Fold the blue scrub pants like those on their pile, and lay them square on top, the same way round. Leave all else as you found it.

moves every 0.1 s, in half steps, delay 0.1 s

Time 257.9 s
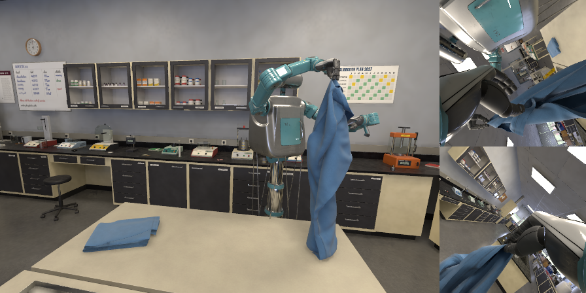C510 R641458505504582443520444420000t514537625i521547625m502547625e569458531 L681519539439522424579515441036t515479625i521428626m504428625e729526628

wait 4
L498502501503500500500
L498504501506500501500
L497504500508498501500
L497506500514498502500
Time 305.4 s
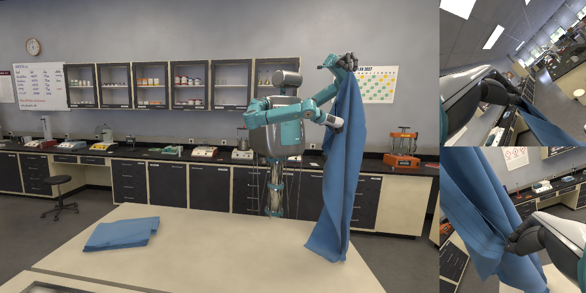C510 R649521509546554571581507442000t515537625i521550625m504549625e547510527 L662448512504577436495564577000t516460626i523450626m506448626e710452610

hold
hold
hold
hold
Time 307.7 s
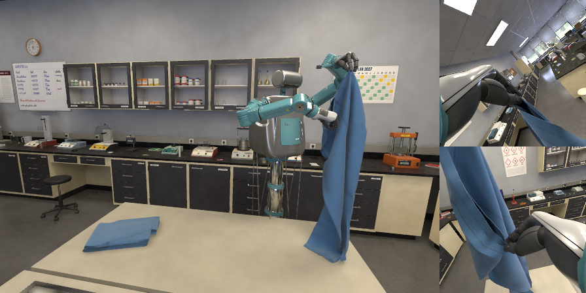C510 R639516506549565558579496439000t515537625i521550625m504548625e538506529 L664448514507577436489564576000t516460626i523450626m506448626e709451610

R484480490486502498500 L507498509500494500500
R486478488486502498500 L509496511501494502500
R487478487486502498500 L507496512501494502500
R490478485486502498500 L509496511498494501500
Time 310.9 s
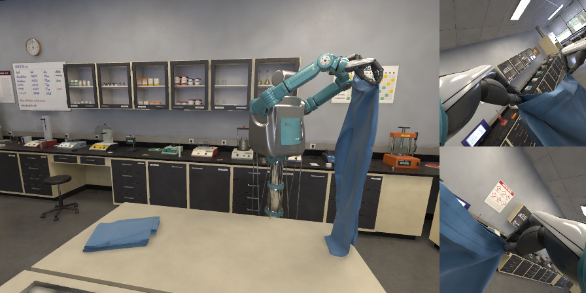C510 R670464475558577473566437460000t515537625i521549625m504548625e571480524 L690443540523578442455562565000t516460626i523450626m506448626e721447628

R520464497485504497500 L510496510500494500500
R518466496485504497500 L507496509498494501500
R518466496486502498500 L506498511500494503500
R518468496486502498500 L506498508501494502500
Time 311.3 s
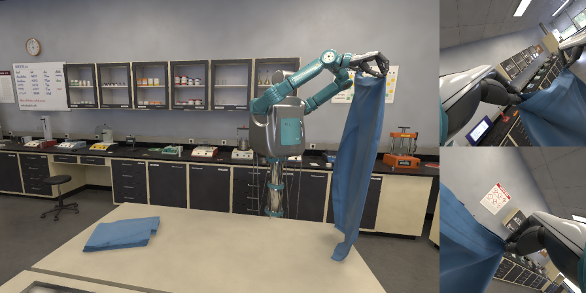C510 R673458474558574465565432464000t515537625i521549625m504548625e574478525 L692443541524578442452561563000t515460626i523450626m506448626e721446629

R518468496486502498500 L505498506
R515470496487504500500 L504498505500496500500
R513472497489504499500 L505498506498494501500
R513472497489502499500
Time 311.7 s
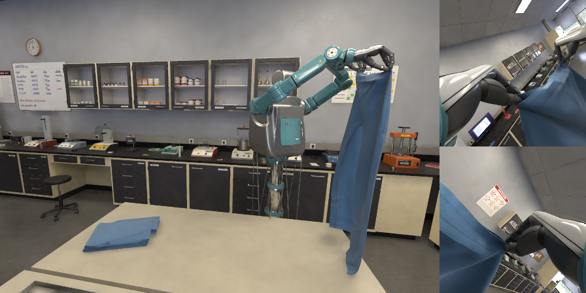C510 R677450473558569457563429470000t515537625i521549625m504548625e580474527 L693443543526578443449561561000t515460626i523450626m506448626e721446630

R510474497489502499500 L501498504501496502500
R512476499489502499500 L500498503501496502500
R510478497489502499500 L501498502500496500500
R509478498492502499500 L501498502500496500500
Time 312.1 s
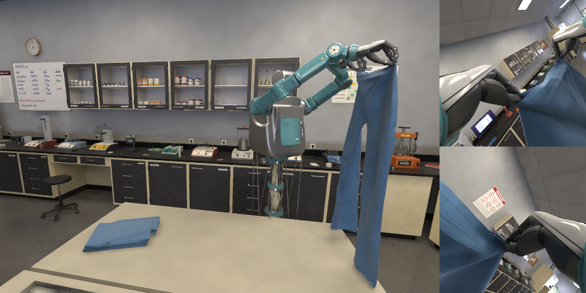C510 R680445472557565451563426475000t515537625i521549625m504548625e583471529 L694442543527579444447560560000t515460626i523450626m506448626e720445630

R506480498492502499500
R504488499
hold
hold
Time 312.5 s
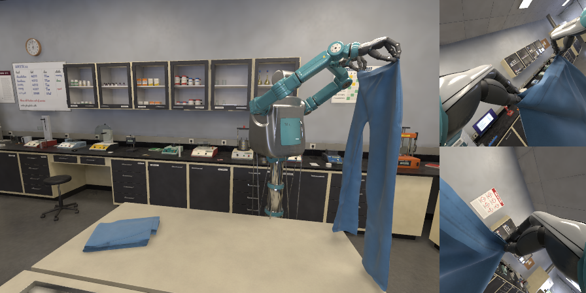C510 R681443471557563448562425477000t515537625i521549625m504548625e585470529 L694442543527579445446560559000t515460626i523450626m506448626e720445629

hold
hold
hold
hold
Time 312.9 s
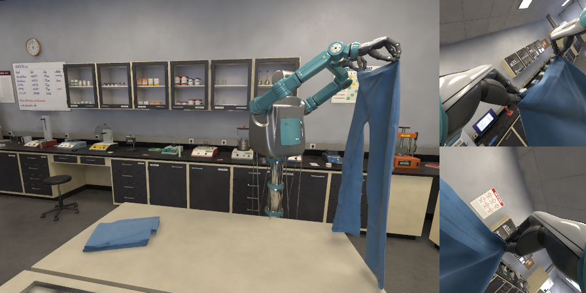C510 R681443471557563448562425477000t515537625i521549625m504548625e585470530 L694442543527579445446560559000t515460626i523450626m506448626e720445629

hold
hold
hold
hold
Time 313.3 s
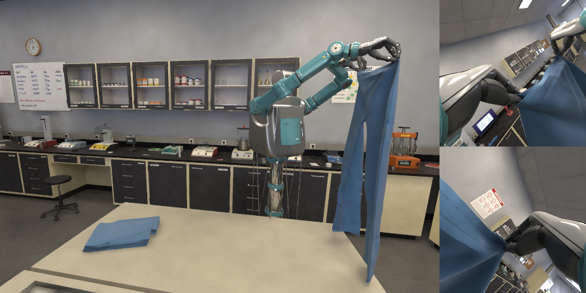C510 R681443471557563448562425477000t515537625i521549625m504548625e585470530 L694442543527579445446560559000t515460626i523450626m506448626e720445629

hold
hold
hold
hold
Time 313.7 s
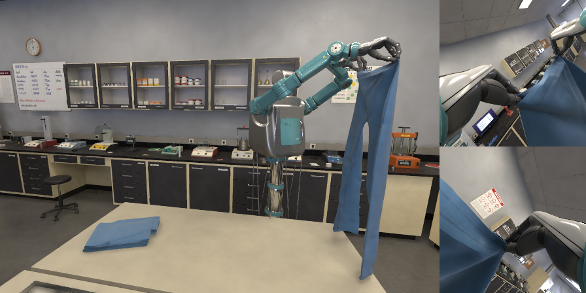C510 R681443471557563448562425477000t515537625i521549625m504548625e585470530 L694442543527579445446560559000t515460626i523450626m506448626e720445629

hold
hold
hold
hold
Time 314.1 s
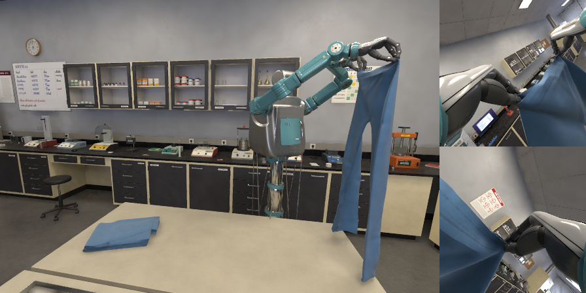C510 R681443471557563448562425477000t515537625i521549625m504548625e585470530 L694442543527579445446560559000t515460626i523450626m506448626e720445629

hold
hold
hold
hold
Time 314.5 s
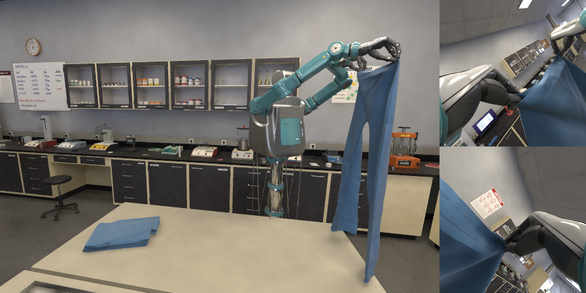C510 R681443471557563448562425477000t515537625i521549625m504548625e585470530 L694442543527579445446560559000t515460626i523450626m506448626e720445629

hold
hold
hold
hold
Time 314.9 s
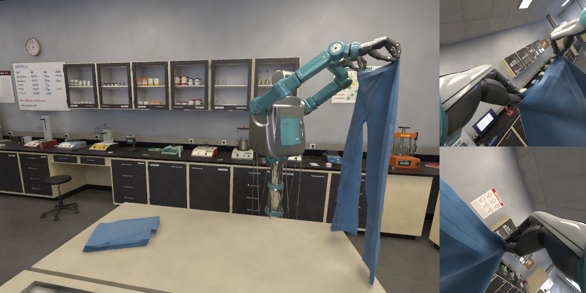C510 R681443471557563448562425477000t515537625i521549625m504548625e585470530 L694442543527579445446560559000t515460626i523450626m506448626e720445629

hold
hold
hold
hold
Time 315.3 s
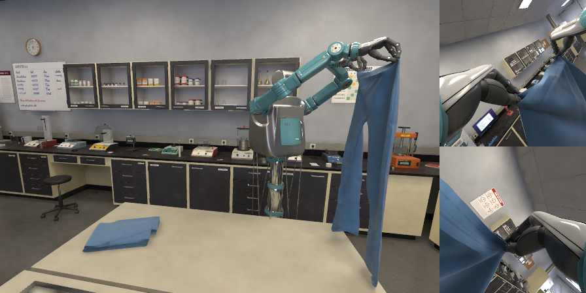C510 R681443471557563448562425477000t515537625i521549625m504548625e585470530 L694442543527579445446560559000t515460626i523450626m506448626e720445629

hold
hold
hold
hold
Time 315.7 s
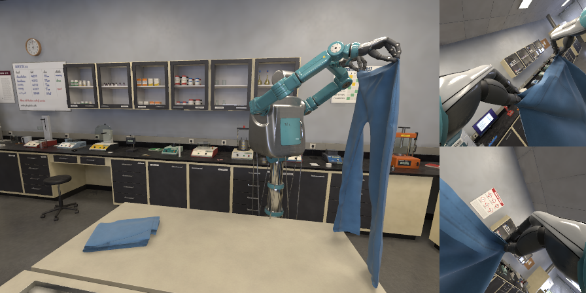C510 R681443471557563448562425477000t515537625i521549625m504548625e585470530 L694442543527579445446560559000t515460626i523450626m506448626e720445629

hold
hold
hold
hold
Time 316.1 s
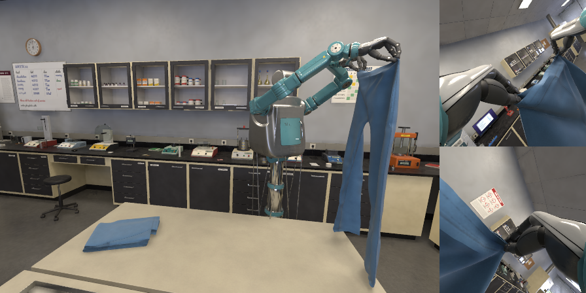C510 R681443471557563448562425477000t515537625i521549625m504548625e585470530 L694442543527579445446560559000t515460626i523450626m506448626e720445629

hold
hold
hold
hold
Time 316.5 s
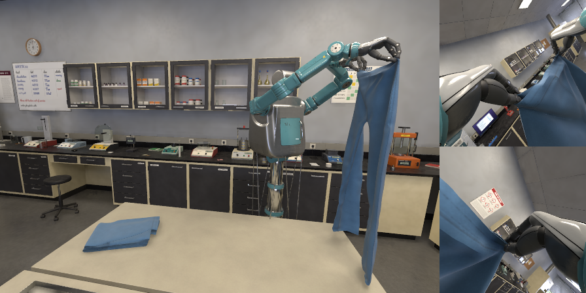C510 R681443471557563448562425477000t515537625i521549625m504548625e585470530 L694442543527579445446560559000t515460626i523450626m506448626e720445629

hold
hold
hold
hold
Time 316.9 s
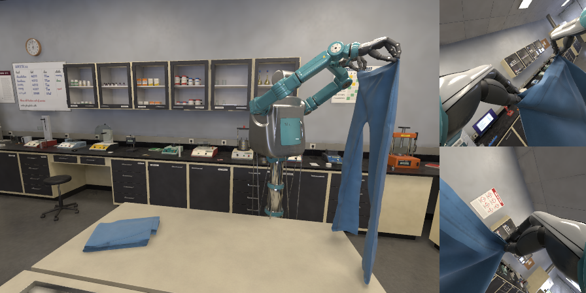C510 R681443471557563448562425477000t515537625i521549625m504548625e585470530 L694442543527579445446560559000t515460626i523450626m506448626e720445629

hold
hold
hold
hold
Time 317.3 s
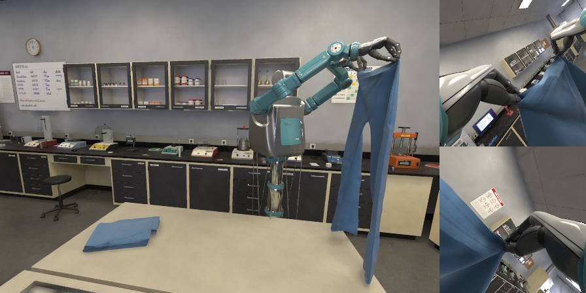C510 R681443471557563448562425477000t515537625i521549625m504548625e585470530 L694442543527579445446560559000t515460626i523450626m506448626e720445629

hold
hold
hold
hold
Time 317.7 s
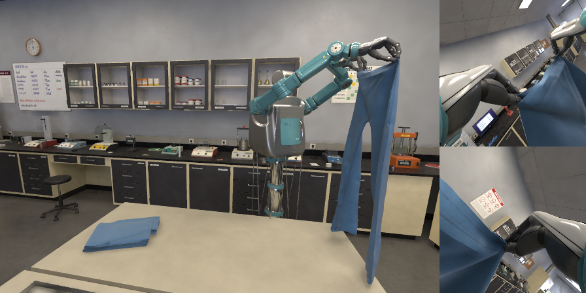C510 R681443471557563448562425477000t515537625i521549625m504548625e585470530 L694442543527579445446560559000t515460626i523450626m506448626e720445629

hold
hold
hold
hold
